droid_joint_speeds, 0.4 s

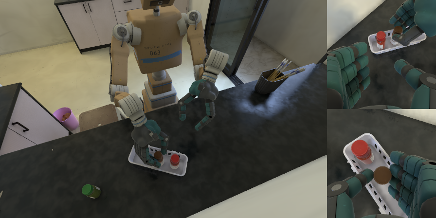R joints 51 25 83 -148 95 -94, 749 -244 951, 53 19 -82, 33 -94 -1, 33, tips 0 -31 179, 43 28 183, 14 28 183, -14 28 183, -43 28 183. L joints 63 0 87 -150 99 -104, 691 -58 1058, 46 -54 -71, -76 -65 0, 56, tips 0 43 180, 43 -40 183, 14 -40 183, -14 -40 183, -43 -40 183. Torso joints 423. Camera 993 -283 1615, -58 18 -80, 33 94 -3

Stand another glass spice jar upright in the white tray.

[-0.01, 0.00, 0.01, 0.00, 0.00, 0.00, 0.63, 0.000, -0.033, 0.003, 0.000, 0.024, 0.000, 0.000, 0.026, 0.000, 0.000, 0.026, 0.000, 0.000, 0.024, 0.000, 0.00, 0.00, 0.01, 0.00, 0.00, 0.00, 0.64, 0.000, 0.000, 0.000, 0.000, 0.000, 0.000, 0.000, 0.000, 0.000, 0.000, 0.000, 0.000, 0.000, 0.000, 0.000, 0.000]
